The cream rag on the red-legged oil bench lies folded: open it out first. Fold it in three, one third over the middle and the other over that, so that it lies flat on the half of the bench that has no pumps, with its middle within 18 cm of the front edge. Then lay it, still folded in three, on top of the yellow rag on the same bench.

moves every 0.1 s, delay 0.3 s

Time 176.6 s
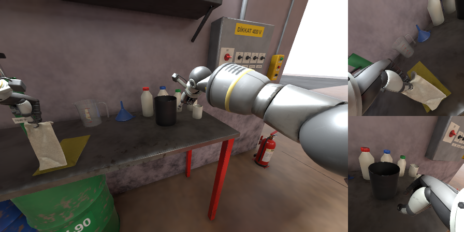C524 R504541382456586526536491593015t512520604i513559605m506537563r491534556l482533550e552518280 L385540335500600501531501405000t513469606i514456606m505462553r492464547l482465543e370556265 E524524

L491516522501500500500
L491519524
L491521525
L492522524
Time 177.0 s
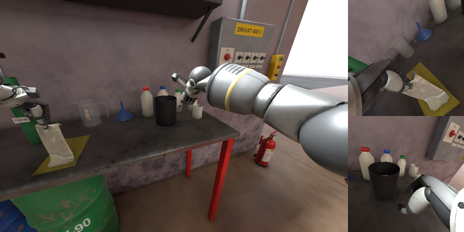C524 R504541382456586526536491593015t512520604i513559605m506537563r491534556l482533550e552518280 L382546343500600501531501405000t513469606i514456606m505462553r492464547l482465543e370555265 E524524

L492524522
L492525521
L492526520
L493526518
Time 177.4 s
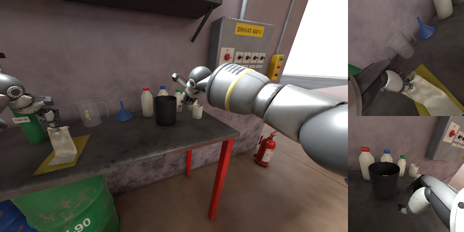C524 R504541382456586525536491593015t512520604i513559605m506537563r491534556l482533550e552518280 L379555353500600502531501405000t513469606i514456606m505462553r492464547l482465543e370555266 E524524

L495525515
L496524512
L496522510
L497520508
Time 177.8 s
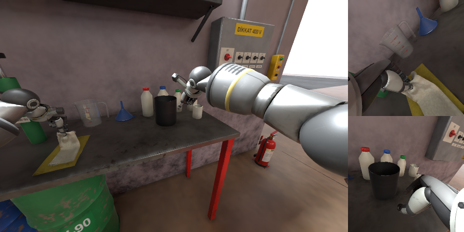C524 R504541382456586525537491593015t512520604i513559605m506537563r491534556l482533550e552518280 L375566362500600502531501405000t513469606i514456606m505462553r492464547l482465543e371554267 E524524

L498517506
L499514504
L499508502
hold
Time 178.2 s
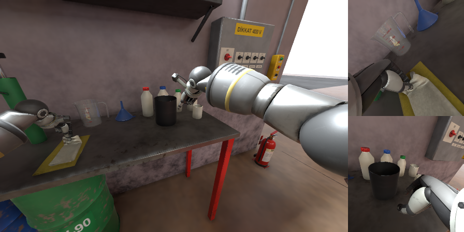C524 R504541382456586525536491593015t512520604i513559605m506537563r491534556l482533550e552518280 L374575366500600502531502405000t513469606i514456606m505462553r492464547l482465543e371554268 E524524

hold
hold
hold
L501501500
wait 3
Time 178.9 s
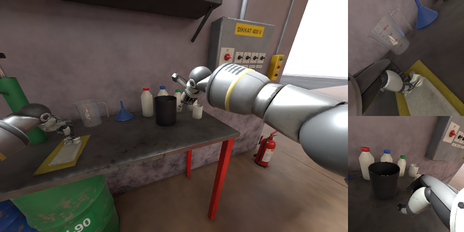C524 R504541382456586525536491593015t512520604i513559605m506537563r491534556l482533550e552518280 L374578367500600502531502405000t513469606i514456606m505462553r492464547l482465543e371555268 E524524

L499500504499499500500
L497499507
L497500508
L497501507
L499503504
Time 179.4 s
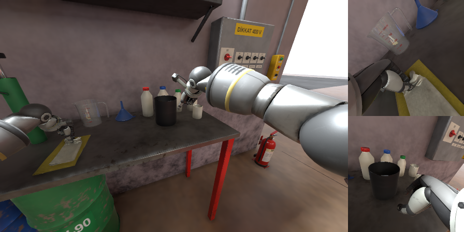C524 R504541382456586525536491593015t512520604i513559605m506537563r491534556l482533550e552518280 L374578367500600501531501405000t513469606i514456606m505462553r492464547l482465543e371554268 E524524

L500504501
L500503500
hold
hold
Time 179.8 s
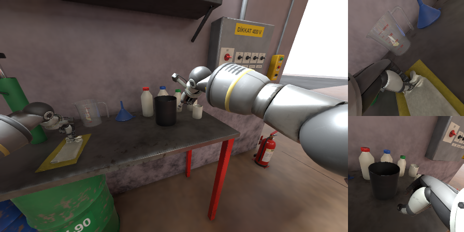C524 R504541382456586526536491593015t512520604i513559605m506537563r491534556l482533550e552518280 L373578370500600501532501405000t513469606i514456606m505462553r492464547l482465543e371552270 E524524

L499502502499501500500
L499502503t502479492i504518492m500500502r500500501l500500501
L499502503t501490496i501506497m500500505r500501503l501502502
L499502503t500495498i500501499m500501509r500502507l501502506
L498502503t500500499i500497500m500501507l500501504
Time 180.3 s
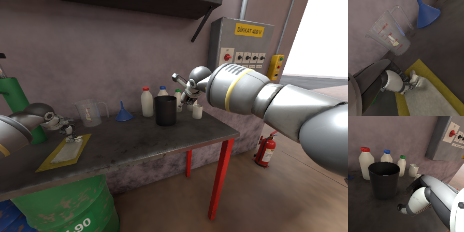C524 R504541382456586526536491593015t512520604i513559605m506537563r491534556l482533550e552518280 L373579370500600501531501405000t513469606i514456606m505462553r492464547l482465543e371551271 E524524

L498501503t500498499i500499500l500500502
L499501503t500502499i499496499m500500502r500500502l500500501
L499501503t500500499i500498499m500500501l500501502
L499501504t500504499i499494499l500500501
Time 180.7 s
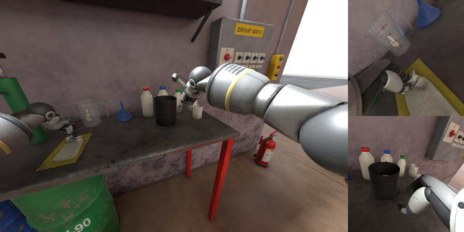C524 R504541382456586525536491593015t512520604i513559605m506537563r491534556l482533550e552518280 L372579371500600500531500405000t512469605i514454606m505464561r492466553l482467548e371550272 E524524

L499501504l500500502
L499501503t500507500i499492500
L498501502t501510500i500493501
L499500502t501514500i500492501
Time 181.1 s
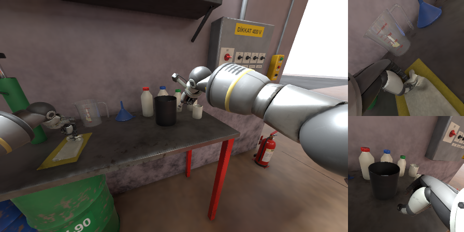C524 R504541382456586525536491593015t512520604i513559605m506537563r491534556l482533550e552518280 L372579373500600500531500405000t512470604i513451605m505464563r492466555l482467549e372549273 E524524

Lt501514499i500493500
Lt500511499
Lt500507500i500498500
hold
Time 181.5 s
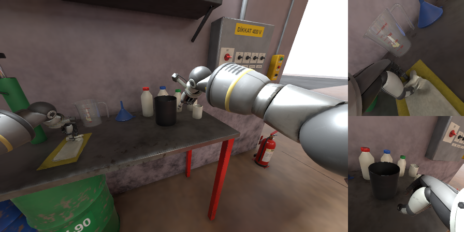C524 R504541382456586526536491593015t512520604i513559605m506537563r491534556l482533550e552518280 L371579374500600500531500405015t513480604i513442605m505464563r492466555l482467550e372547273 E524524

Lt500501501
Lt500498501
Lt500497501
Lt500496501
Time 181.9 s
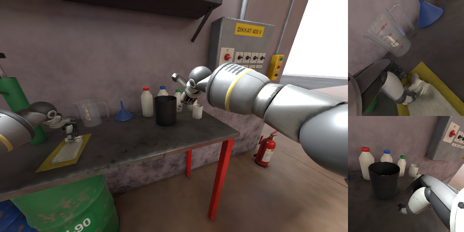C524 R504541382456586526536491593015t512520604i513559605m506537563r491534556l482533550e552518280 L371579374500600500531500405027t513490604i513438605m505464563r492466555l482467550e372547273 E524524

Lt500496500
L500497500t500495500
L500489500t499496500
L501484498i500503500
L502484494i500501500
L503487490t500494499i500506499m500500499l500500499
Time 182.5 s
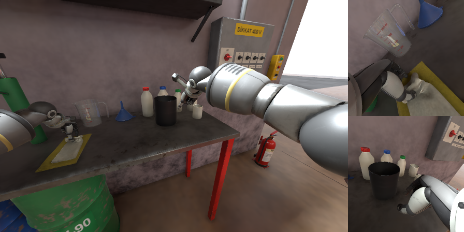C524 R504541382456586525536491593015t512520604i513559605m506537563r491534556l482533550e552518280 L371579374500600500531500405023t513486604i513438605m505464563r492466555l482467550e372547273 E524524

L504488487t500499500i499501500m500499500
L504492489t501496500i500503500m500499500
L502496494t501490498i501509498m500500498r500499499l500500499
Lt501500500i500499500m500501500r500500501l500500501
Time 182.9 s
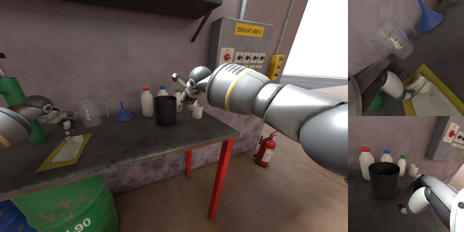C524 R504541382456586525536491593015t512520604i513559605m506537563r491534556l482533550e552518280 L372572371500600500531500405018t512482604i513440605m505464562r492466555l482467550e372548273 E524524

Lt500503500m500500501
hold
L503504497503500501500t500498500i500502500l501500500
L508511490507498503500t500490498i501509498m500500498r500500498l501500498
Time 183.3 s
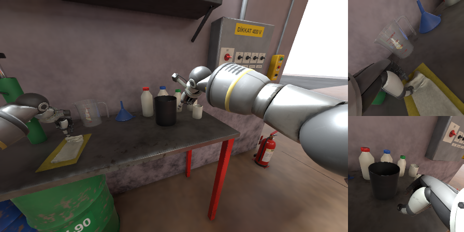C524 R504541382456586525536491593015t512520604i513559605m506537563r491534556l482533550e552518280 L373570368500600500531500405008t513475603i513446604m505463561r492466555l482467549e371551271 E524524

L509515488507497503500t500499500i500501500m500501500r499500500l501500500
L505514493504499501500
L502513498i499496501m500500501r500500501l500500501
L500513499500500500500
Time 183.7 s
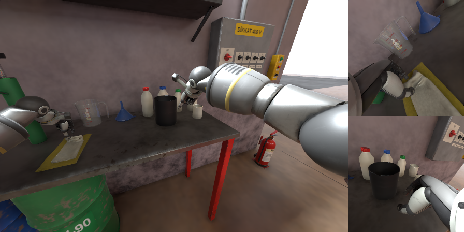C524 R504541382456586525536491593015t512520604i513559605m506537563r491534556l482533550e552518280 L375572367498600505532505405011t513477604i513444605m505463562r492466556l482467550e371555268 E524524

L500510500
hold
hold
hold
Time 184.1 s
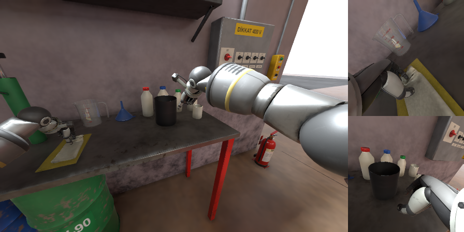C524 R504541382456586525536491593015t512520604i513559605m506537563r491534556l482533550e552518280 L376578365497600509533509406013t513479604i513442605m505464562r492467556l482467550e372560264 E524524

L500502499
L500504499
Lt500501501
hold
hold
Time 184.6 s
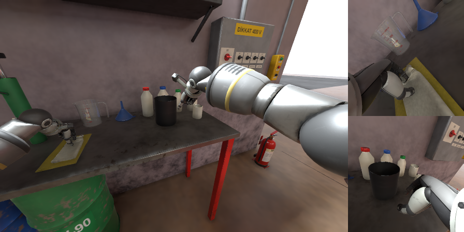C524 R504541382456586525536491593015t512520604i513559605m506537563r491534556l482533550e552518280 L376579365497600509533509406013t513479604i513442605m505464562r492466556l482467550e372561264 E524524

hold
L499504501499499499500t500504500i500498500
L498504503t500505500
L498504503498499499500t500509500i500495500
L498504503t500506501i500498500
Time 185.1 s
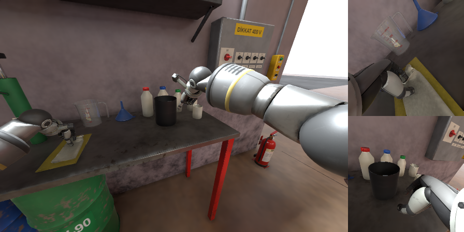C524 R504541382456586525536491593015t512520604i513559605m506537563r491534556l482533550e552518280 L376579365497600509533509406013t513478605i513442605m505464562r492466556l482467550e372561265 E524524

L499504503499500500500t500508500i500496500
L499504502499500500500i500498500
L498504502t501510500i500495500
L498504502499500500500t501508501i500498500
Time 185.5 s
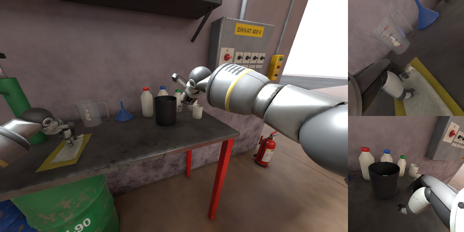C524 R504541382456586525536491593015t512520604i513559605m506537563r491534556l482533550e552518280 L375579366498600507534507406019t512482604i513439605m505463562r492466556l482467550e372559266 E524524

L499504502t501510500i500494500
L499504502499500500500i500496500
L499504503t501511500i500492500
L498504503t501509500
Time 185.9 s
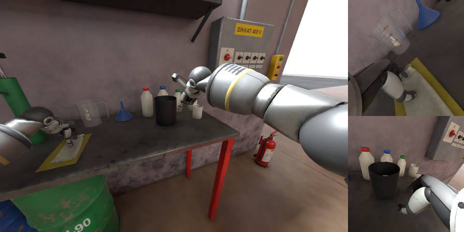C524 R504541382456586525536491593015t512520604i513559605m506537563r491534556l482533550e552518280 L375579367498600506534506406025t513487604i513436605m505463562r492466556l482467550e372558267 E524524

L498504502t501511500i500491500
L499504502499500499500t501508500
L499504502t500509500i499492500
L499503502t500507499i499497500
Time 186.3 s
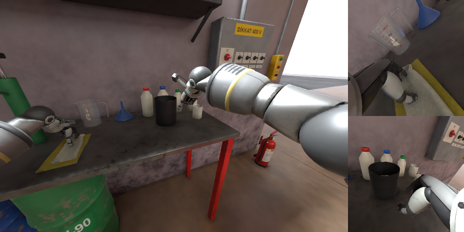C524 R504541382456586526536491593015t512520604i513559605m506537563r491534556l482533550e552518280 L375579368498600505534505406036t513494604i513429605m505463562r492466556l482467550e372556268 E524524

L499503502t500508499i500497500
L499503503t500507499i500498500
L499503503t501508499i501495500
L499502502500500500500t501504499i500496500
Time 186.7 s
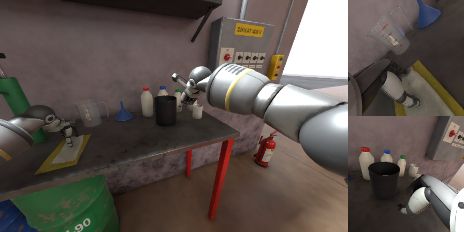C524 R504541382456586525536491593015t512520604i513559605m506537563r491534556l482533550e552518280 L374580369499600503534503406048t513503604i512422605m505463562r492466556l482467550e372555269 E524524

L499502501t501501500i500498500
Lt500498500
Lt500496501
Lt500495501
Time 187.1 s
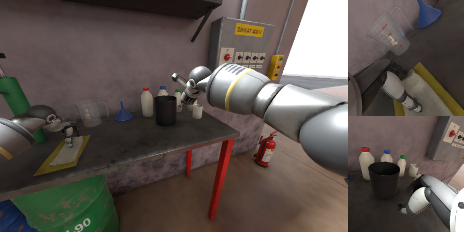C524 R504541382456586526536491593015t512520604i513559605m506537563r491534556l482533550e552518280 L374580370499600503534503406059t513512603i513417605m505463562r492466556l482467550e372554270 E524524

L499500500t500494502
L500490500t500493502
L501479499t500493502
L503471494
L505470487t499499500
L507471482
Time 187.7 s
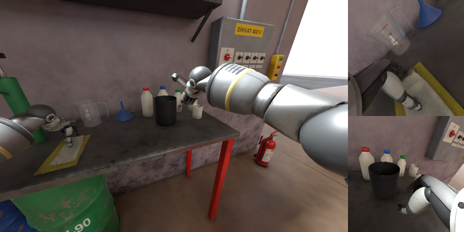C524 R504541382456586525536491593015t512520604i513559605m506537563r491534556l482533550e552518280 L374579370499600503534503406054t513507604i512417605m505463562r492466556l482467550e372554270 E524524

L507473481
L504483487t500501500
hold
hold
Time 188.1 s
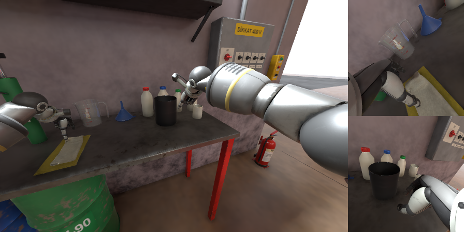C524 R504541382456586526536491593015t512520604i513559605m506537563r491534556l482533550e552518280 L376566365499600504534504406050t512503605i512417605m505463562r492466556l482467550e372554270 E524524

hold
R502500495t500498500i500502500 L508492490503501501500t500502500i500498500e499504494
R504500490t500495500i500505500 L515485480506502502500t500505499i500495499
R506499487t500491500i500508500 L518482476507503503500t500506499i500495499
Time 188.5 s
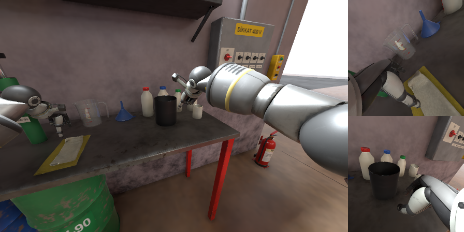C524 R504541382456586525536491593015t512520604i513559605m506537563r491534556l482533550e552518280 L377562361499600503534504406052t512504605i512417605m505463562r492466556l482467550e372555269 E524524

R505500487t500490500i500510500 L518483477507503503500
R505501488 L518483477506503502500
R505501488 L518482476506503502500
R505500487 L518482476507503502500
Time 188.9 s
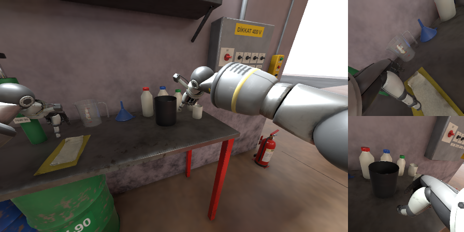C524 R505541379456586526537491593022t512516604i513563605m506537563r491534556l482533550e557518279 L382557355497599511531511406058t512508604i512413604m505463562r492466556l482467550e371559265 E524524

R505500487 L518483477507503502500
R505500488 L518483477506503502500
R504500489 L516484478506503502500
R502500493 L510490486504502501500
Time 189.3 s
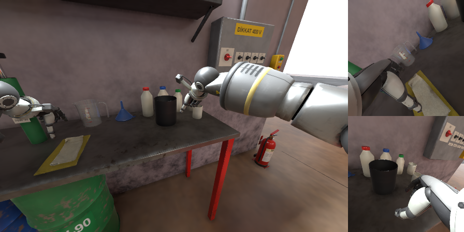C524 R507541372456586526537491593033t512508604i513570605m506537562r491534556l482533550e566516276 L390548344494597523526523406061t512510603i512411604m505463562r492466556l482467550e373566261 E524524

R501500497
R500501500
hold
hold
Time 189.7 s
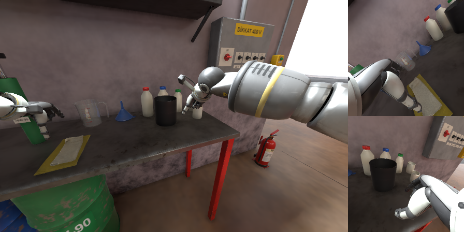C524 R509541369456586526537491593033t512508604i513570605m506537563r491534556l482533550e569516274 L395543337493595530522531408061t512510603i512411604m505463562r492466556l482467550e373568260 E524524

hold
L500500500
hold
hold
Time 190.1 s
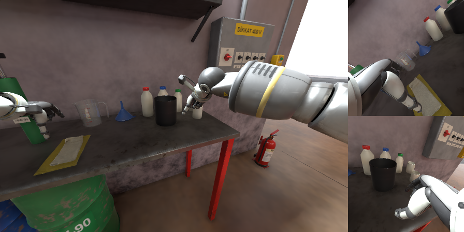C524 R509541368456586526537491593033t512508604i513570605m506537563r491534556l482533550e569516274 L396543337493595530522531407061t512510603i512411604m505463562r492466556l482467550e373567260 E524524

hold
hold
hold
hold
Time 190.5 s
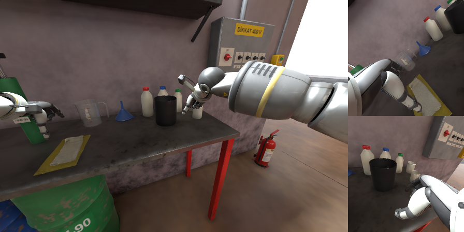C524 R509541369456586526536491593033t512508604i513570605m506537563r491534556l482533550e569516274 L396543337493595530522530407061t512510603i512411604m505463562r492466556l482467550e373567260 E524524

hold
hold
hold
hold
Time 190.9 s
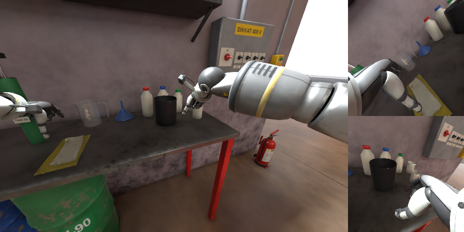C524 R509541369456586526536491593033t512508604i513570605m506537562r491534556l482533550e569516274 L396543337493595530522530407061t512510603i512411604m505463562r492466556l482467550e373567260 E524524

done
